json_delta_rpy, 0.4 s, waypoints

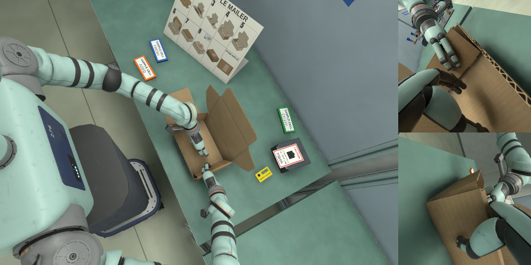R 444 -171 35, 42 22 -88, -7 97 21, 19, tips 11 36 100, 19 68 105, 2 66 105. L 449 -47 33, 17 1 -98, -13 99 -2, 70, tips 13 2 104, 18 -80 105, 4 -81 105. Base. Camera 231 -233 971, 25 24 -94, 89 -44 12

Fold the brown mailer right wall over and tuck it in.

{"right": {"position": {"x": 0.9, "y": 0.6, "z": -6.4}, "rotation": {"roll": 0.1, "pitch": 0.0, "yaw": 1.1}, "grip": 0.05, "thumb": {"thumb_x": 7.2, "thumb_y": 25.6, "thumb_z": -16.5}, "index": {"index_x": -0.4, "index_y": -16.7, "index_z": -3.1}, "middle": {"middle_x": 1.2, "middle_y": -13.0, "middle_z": -2.8}}, "left": {"position": {"x": -0.8, "y": 12.8, "z": 65.4}, "rotation": {"roll": -1.0, "pitch": 1.4, "yaw": 8.8}, "grip": 0.86, "thumb": {"thumb_x": 0.4, "thumb_y": -1.2, "thumb_z": 0.2}, "index": {"index_x": 0.1, "index_y": 0.3, "index_z": 0.1}, "middle": {"middle_x": 0.0, "middle_y": -0.2, "middle_z": 0.0}}}
